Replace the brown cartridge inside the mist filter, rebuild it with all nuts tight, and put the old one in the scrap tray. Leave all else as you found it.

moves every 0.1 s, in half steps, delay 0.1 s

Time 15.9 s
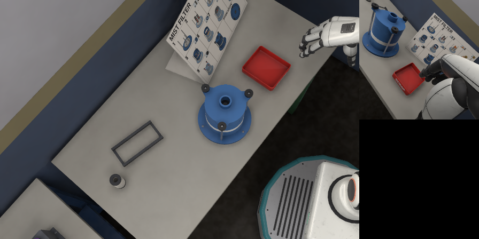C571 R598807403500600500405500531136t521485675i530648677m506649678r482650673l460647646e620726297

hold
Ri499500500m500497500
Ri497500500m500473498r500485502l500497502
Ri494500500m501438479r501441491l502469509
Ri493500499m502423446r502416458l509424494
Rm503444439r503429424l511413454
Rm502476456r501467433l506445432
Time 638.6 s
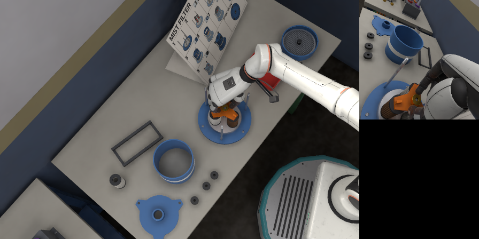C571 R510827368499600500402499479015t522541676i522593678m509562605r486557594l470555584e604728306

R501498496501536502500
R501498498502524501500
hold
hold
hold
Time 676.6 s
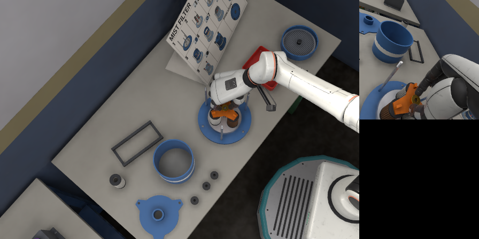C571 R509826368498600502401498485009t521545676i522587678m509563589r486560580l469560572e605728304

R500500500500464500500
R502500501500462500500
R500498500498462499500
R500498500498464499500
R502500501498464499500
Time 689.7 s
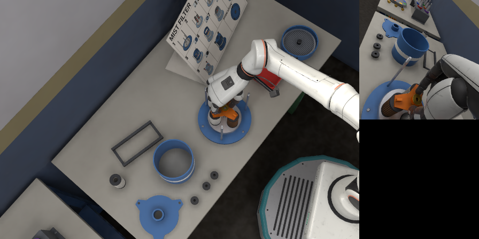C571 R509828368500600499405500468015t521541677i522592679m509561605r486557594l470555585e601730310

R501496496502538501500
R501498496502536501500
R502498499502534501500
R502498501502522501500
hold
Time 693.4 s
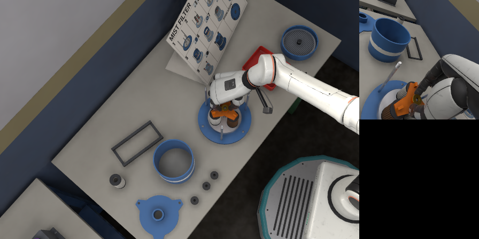C571 R509828368500600500400500499009t522545676i523586678m509564589r486561579l469559572e607727302

R501498498500482500500
R502498501500472500500
R502498501500470500500
R502498499500470500500
R502498499498470499500
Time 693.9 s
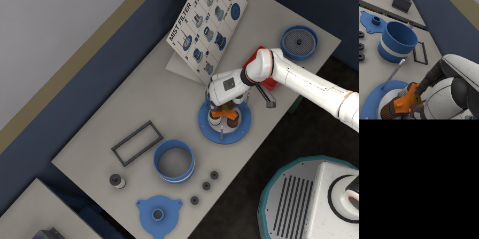C571 R509828368499600501402500478009t522545676i523586678m509564589r486561579l469559572e603729307

R500498500498470499500
R500498500498470499500
R502498499500470500500
R502498499500472500500
R500498500498472499500
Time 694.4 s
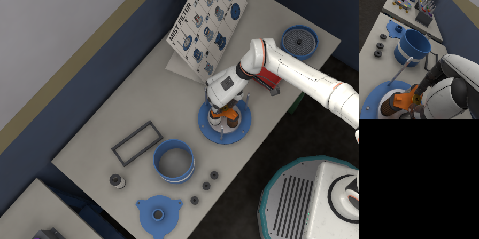C571 R509828368499600501413500451009t522545676i523586678m509564589r486561579l469559572e598732314

R500498500498470499500
R502498499498470499500
R502498499501470498500
R501498498501470498500
R501498498498470499500
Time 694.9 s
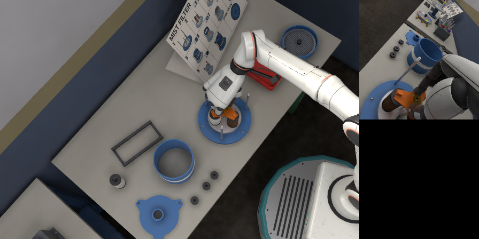C571 R510828368499600501430500428009t522545676i523586678m509564589r486561579l469559572e592736320

R500498500498470499500
R500498500501470498500
R502498499501476498500t498510498
hold
hold
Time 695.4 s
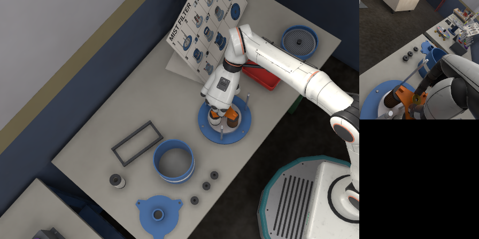C571 R510828368499600501451500413009t522545676i523586678m509564589r486561579l469559572e587739324

hold
R502498499500500500500t500508498i501491498
Rt500503499i500497499
Rt500499500i500501500
Rt500499500
Rt500498500i500502500
Rt500498500i500502500
Rt500496500i499504500
Rt500498500i499504500m500500503r500499502l500499502
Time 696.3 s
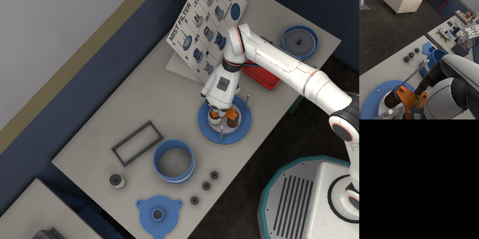C571 R510827368499600500450500413014t521541677i522590679m509564589r486561579l469559572e587739324

Rm500499507r500496505l500498505
Rt500501500m500498511r500495507l501497508
Rm500500507r500498508l500499506
Rm500500503r500500506l501500503
Rm499500503r500500503l501500502
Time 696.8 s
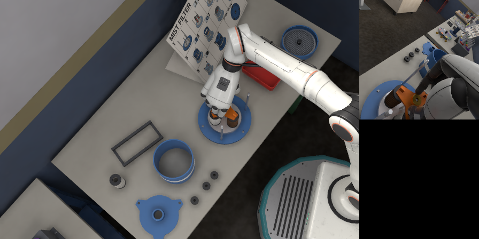C571 R510828368499600500450500413016t521541677i522593679m509562598r486557589l469557580e587739324

Rm499500503r500500503l501500502
Rm500500503r500500503l500500502
Rm500500503r500500503l500500503
Rm500500503r500500502
Rm500500503
Rm500500503l501499501
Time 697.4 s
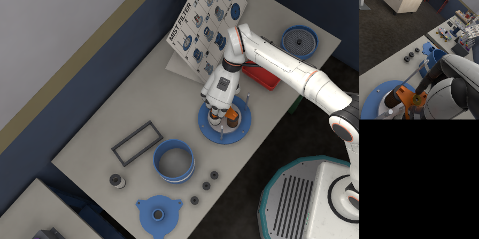C571 R510828368499600500450500413015t521541677i522593679m509562604r486557593l469556584e587739324

hold
R501498498500502500500
R501498498500514500500
R502498499500530500500
R504496499501538502500
R502496499501538502500
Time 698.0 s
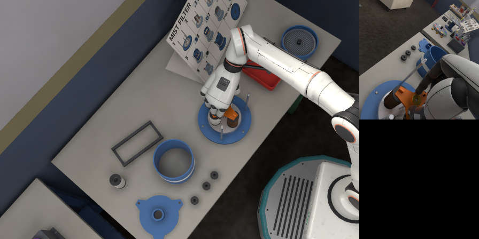C571 R510828368500600500438500422015t521541677i522593679m509561606r486557594l470555584e591736321

R502498499499540502500
R502498499499538502500
R502496499502538501500
R502498499502538501500
R503498497501538502500
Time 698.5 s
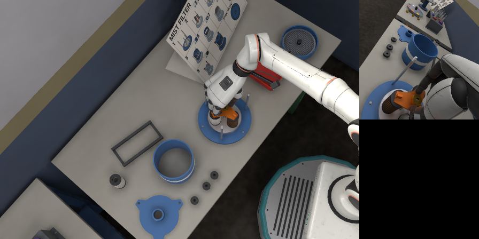C571 R510828368500600500414500449015t521541677i522593679m509561606r486557594l470555584e598732314

R502498499501538502500
R502498499502538501500
R502498499502538501500
R501496498502536501500
R501496498502536501500
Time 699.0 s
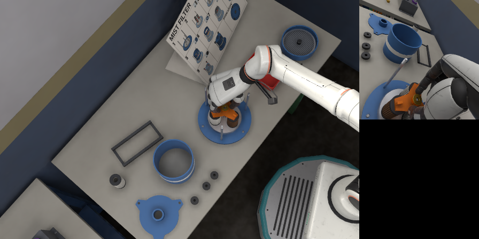C571 R510828368500600500401500484015t521541677i522593679m509561606r486557594l470555584e605728305

R501498498502528501500
hold
hold
hold
hold
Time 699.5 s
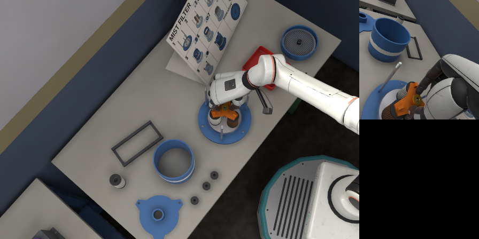C571 R509827368500600501400500499015t521541677i522593679m509561606r486557594l470555584e607727302

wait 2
Rt500504500i500495500
Rt500505500i500493500
Rt500505500i500493500
Rt500501500i500497499
Rt500503499i501494498m500500499
Rt500507498i501491497m500500496r500501496l500501497
Rt501510497i502488497m500499495r500500496l501500496
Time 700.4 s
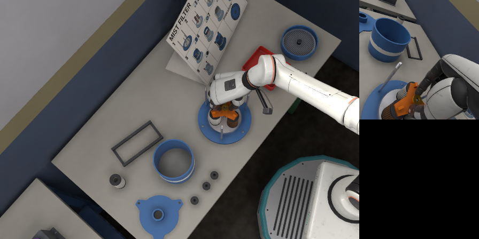C571 R509828368500600501400500499009t522544677i522587678m509562605r486557593l470556584e607727302

Rm500500495r500500496l501501496
Rm500500495r500500496l501501496
Rm500500495r500500496
Rm500500496r500501496l500501497
Rm500500496r500501496l500501497
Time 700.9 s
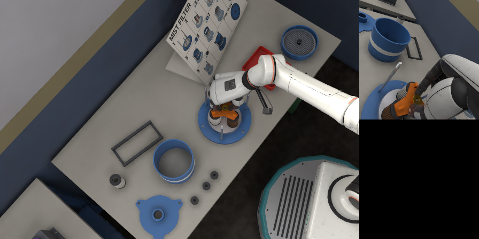C571 R509828368500600501400500499008t522545676i522587679m509562597r486557586l470557578e607727302

Rm500500496r500501496l500501497
hold
Rm500500496r499501497l500501497
hold
Rm500501497r499502498
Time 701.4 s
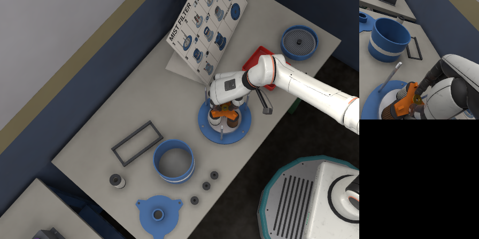C571 R509828368500600501400500499008t522545676i522587679m510562591r486559581l469559573e607727302

hold
hold
Rm500501499r500502499l500500499
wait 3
R502498499500496500500
R502498499500482500500
R502498501500470500500
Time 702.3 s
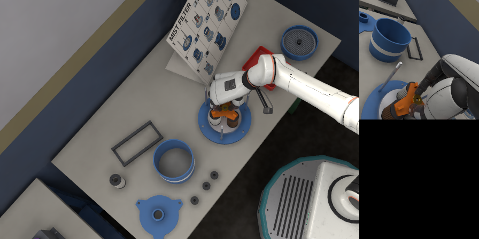C571 R509827368500600501400500493009t522545676i522587679m510564589r486561580l469559572e606728303

R500498500500464500500
R500498500500462500500
R502498501498462499500
R502498501498462499500
R502498501498462499500
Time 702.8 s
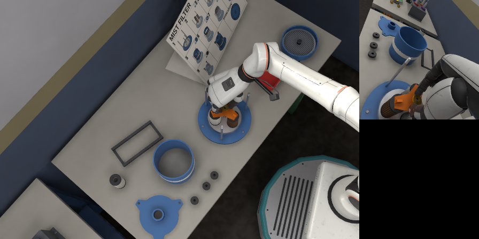C571 R509828368499600501409500459009t522545676i522586679m510564589r486561580l469559572e600731311

R500498500500462500500
R500500500500462500500
R500500500498462499500
R500500500499462498500
R500500500499462498500
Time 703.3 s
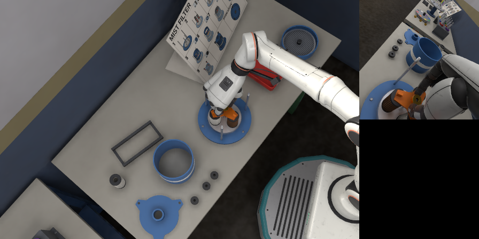C571 R510828368499600501430500429009t523544676i522586679m510564589r486561580l469559572e593735319

R501498498501462498500
R500500500500462500500
R500500500498474499500
hold
Rt498510498
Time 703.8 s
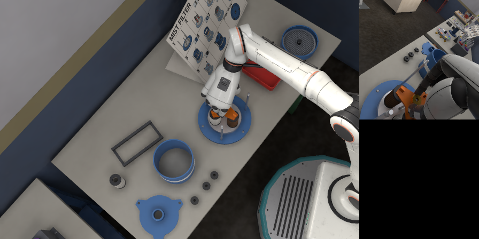C571 R510828368498600500451499413009t523544676i522586678m510564589r486561580l469559572e588739324

hold
R502498499500500500500
hold
R500498500
R500496500
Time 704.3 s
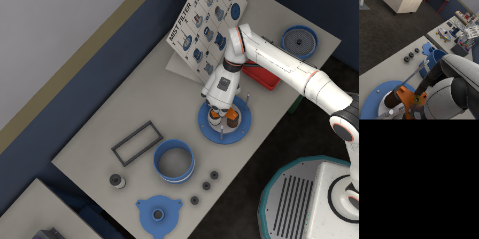C571 R510827368499600500450499413009t522544677i522586678m510564589r486561580l469559572e588739324

hold
hold
R501498498
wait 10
R502498501
hold
hold
hold
R501500498
hold
hold
Rt500508498i501492498
Rt500503499i500497499
Rt500499500i500501500
Rt500499500i500501500
Rt500498500i500502500
R502498499t500498500i500502500
Rt500496500i499505500m500499502r500499502l500499502
Rt500497500m500500503r500500505
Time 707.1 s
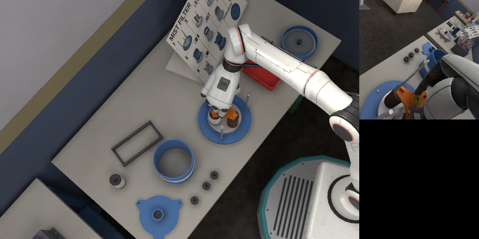C571 R510828368499600500450499413014t522541677i522589679m510564589r486561580l469559572e588739324

Rt500500499m499498510r500497508l500499506
Rt500501500m499499506r500499504l502496506
Ri500499499m499499510r500496506l501498508
Rm500500507r500498507
Rm500500507l500501504
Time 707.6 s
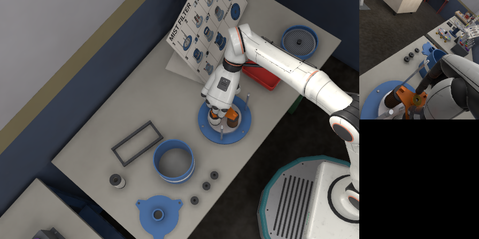C571 R510827368499600500450499413016t522540677i522593678m509561600r486557589l469555581e588739324

Rr500500503l501500502
Rm500501502r500500501l501500502
hold
Rl500500501
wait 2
R502498499500510500500
R501498498500524500500
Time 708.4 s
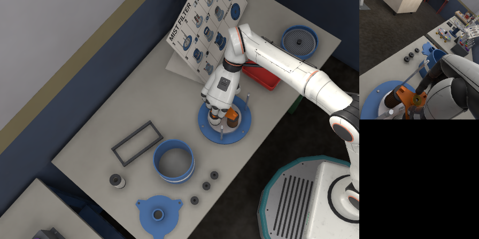C571 R510828368499600500450499414016t522540677i522592678m509562605r486557594l470556585e588739324

R502498499500534500500
R502498499500538500500
R502496499501540502500
R502498499501540502500
R502498499501538502500
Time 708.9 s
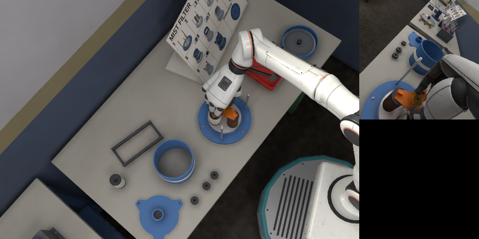C571 R510828368499600500424500435016t522540677i522592678m509562605r486557594l470556585e595734317

R502498499501538502500
R502496499502538501500
R502498499502536501500
R501498498501536502500
R501498496501536502500
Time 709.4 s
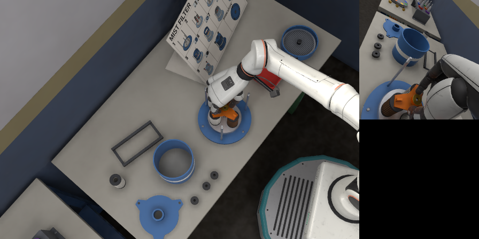C571 R510828368500600500406500466016t522540677i522592678m509562605r486557594l470556585e602730309

R503498497502538501500
R502498499502538501500
R501496498502532501500
R501496498502518501500
hold
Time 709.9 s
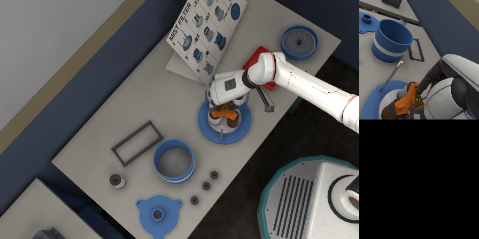C571 R509827368500600500400500499016t522540677i522592678m509562605r486557594l470556585e607727302

hold
R501500498
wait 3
Rt500504499i500498500
Rt500506499i500496500
Rt500505500
Rt499500500i500496500
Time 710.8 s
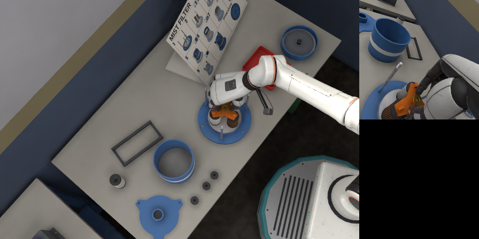C571 R509827368499600501400499499011t522544676i522590678m509562605r486557594l470556585e607727302

Rt499498500i500496500
Ri500496500
Rt500504499i500498499
Rt501508498i501495498m500500496r500501497l501500497
Rt501506499i501497499r500500496
Rm500500495r500500496l501501496
Ri500497499m500500495r500500496l500500496
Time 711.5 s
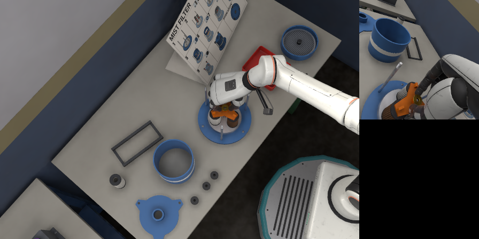C571 R509828368499600501400499499009t521544676i522587678m509562602r486557591l470556582e607727302

Rr500500496
Rm500500496r500501496l500501497
Rt500505499m500500496l500501497
Ri500496499r500501498
Rm500500497r499502498l500501498
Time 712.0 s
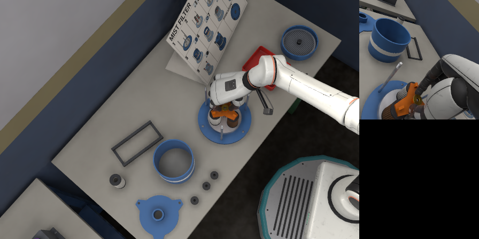C571 R509827368499600501400499499009t521544676i522587678m509563595r486558585l470557577e607727302

Rr499502498
Rt501506499r499502498
Ri501495499m500500499r500501498l501501499
Rm500500498
Rr500501498l500500499
Rm500501498l500500499
Rt500507498i500494498l500500499
Rr500501499
Ri501494498m500500499r500501498l500501499
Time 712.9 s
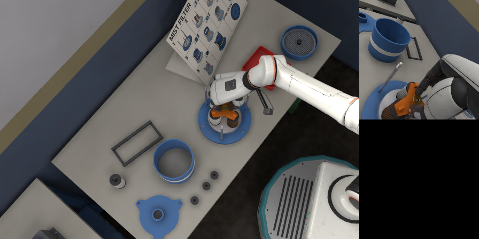C571 R509827368499600501400499499009t521545676i522587678m510564590r486561580l469560573e607727302

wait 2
R500498500500498500500t501508498
R500498500500484500500i501493498
R500498500500470500500
R502498501500464500500t500509498i501492498
R502498501500462500500
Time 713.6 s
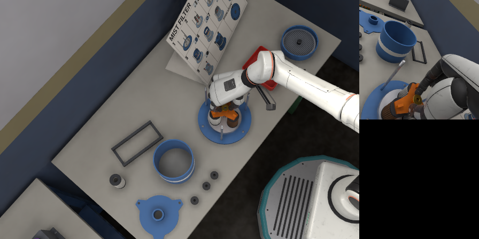C571 R509827368499600501402500481009t522545676i522587677m510564590r486561580l468560573e604728306

R502500501500462500500
R500500500498462499500l501500499
R500498500498462499500
R502500501498462499500
R502500501498462499500
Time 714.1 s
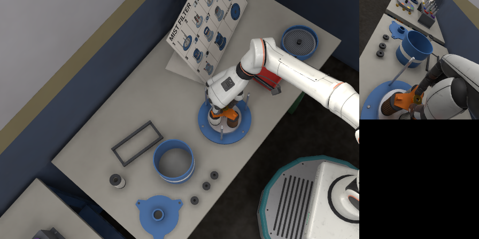C571 R510827368498600501415499447009t522545677i522587678m510564590r486561579l469560572e598732314

R500500500498462499500
R500500500500462500500
R502498501501462498500
R501498498499462498500
R501500498499462498500
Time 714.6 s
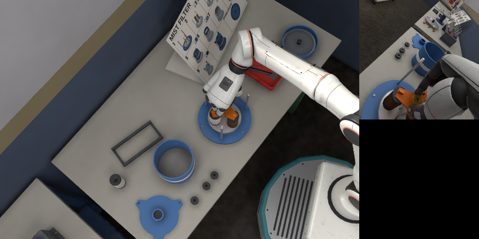C571 R510827368498600501440500420009t523545677i522587678m510564590r486561579l469560572e591737322

R500500500498472499500
R500500500498486499500
hold
R501498498
R502498499500500500500t498509498m499500499
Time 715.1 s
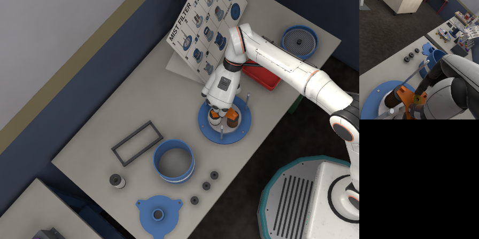C571 R510827368498600500451499413009t523545677i522587678m510564590r486561579l469560572e588739324

hold
Rt498508498i501493498
R501496498t498504499i500496499m500500501l500499501
Rt498503499i500497499m500500503r500499502l501499502
R500496500m500499504r500499503l501499503
R500494500t498505498i501496499
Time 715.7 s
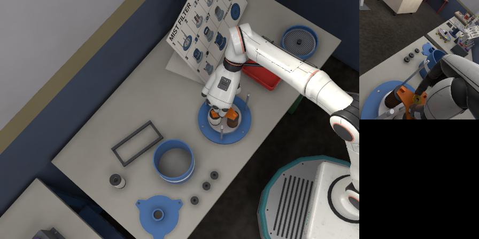C571 R510827368498600500451499413010t521544677i522587678m509563590r486561581l469559573e588739324

Rt499506498i501495499
R502498499t500507498i501493498m500501499r499500499l500500499
Rt501508498i501492498m500501498r499501498
Rl500501498
Rm500501498r500501498
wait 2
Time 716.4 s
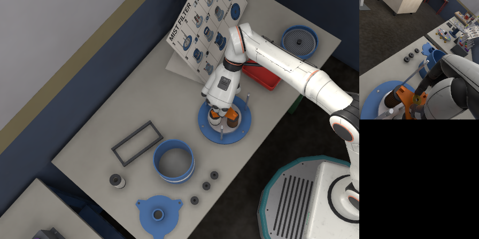C571 R510827368498600500451499413009t520545676i523587678m509564589r486561580l469559573e588739324

Rt501507498i501494498
Rt501506499
hold
Ri500494499
Rt501503499i499497499m500499502r500499501l501499501
Ri500497499m500499504r500499503l501499502
R501500498m500499504r500499503l501499503
Rm500500503r500499503
hold
R502500499
hold
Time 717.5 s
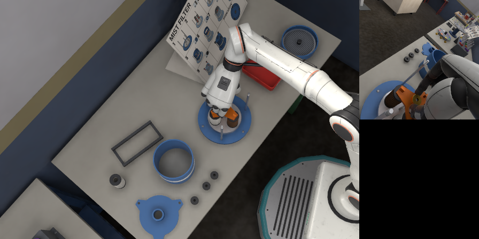C571 R510827368498600500451499413011t520544676i522588678m509563593r486559584l469558576e588739325

hold
Rt501503500i500498500m500500501
Rt500501500i500499500
Rt500499500i500501500m500500499
Rt500498500i500501500m500500499
Ri500502500
Ri500501500
Rt500499500m500500501
Ri499501500m500498505r500498504l501498503
Rt501498500i499502500m500497506r500497505l501498505
Rm500497506r500497505l500500504
Rm500499505r500499504l500500504
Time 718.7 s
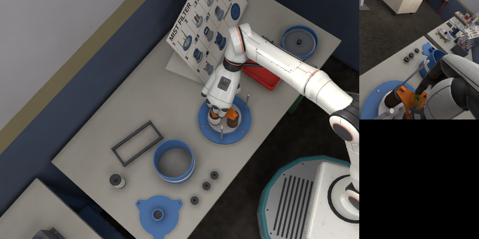C571 R510827368498600500451499413013t521541676i522592678m509560599r486556589l470556580e588739325

Rr500500503
Rm499501503l500500502
Rr500501502l500500502
Rm499501502r500501502
Rm500501502l501499501
Rl501499501
Rm500502502
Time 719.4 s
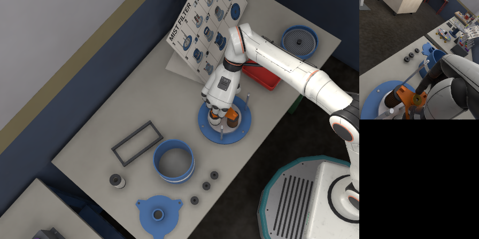C571 R510827368498600500451499413014t521541676i522592678m509560604r486557593l470556584e588739325

hold
hold
R502498499500504500500
R501498498500518500500
R501496498500532500500
R502496499500536500500
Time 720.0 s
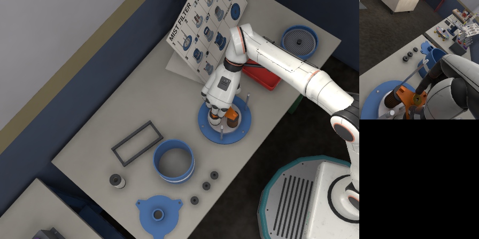C571 R510827368499600500443499418015t521541676i522592678m509562605r486557594l470555585e590737323

R502498499501538502500
R502498499501538502500
R503496497501536502500
R501496498501536502500
R501498498502538501500
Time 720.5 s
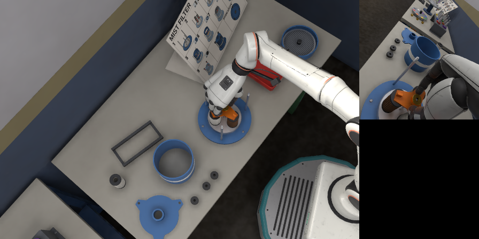C571 R510827368499600500418499443015t521541676i522592678m509562605r486557594l470555585e597732315

R502498499502538501500
R503498497501536502500
R501498496501536502500
R501498496502536501500
R501496498502536501500
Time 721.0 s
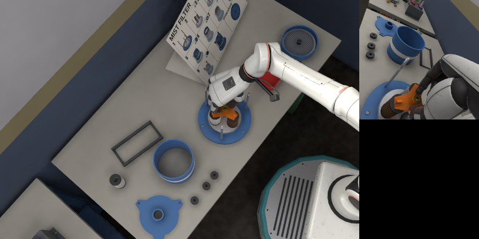C571 R509827368499600500403499476015t521541676i522592678m509562605r486557594l470555585e604729306

R501496498501538502500
R502498499502530501500
hold
hold
hold
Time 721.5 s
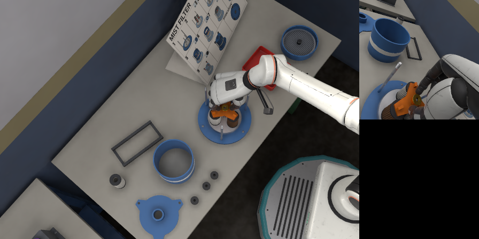C571 R509827368499600501400499499015t521541676i522592678m509562605r486557594l470555585e607727301

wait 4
Rt500504500i500496500
hold
Rt500504500i500496500
Rt500503500i500495500
Rt500499500i500498500
Rt500502499i500497499m500500499l500500499
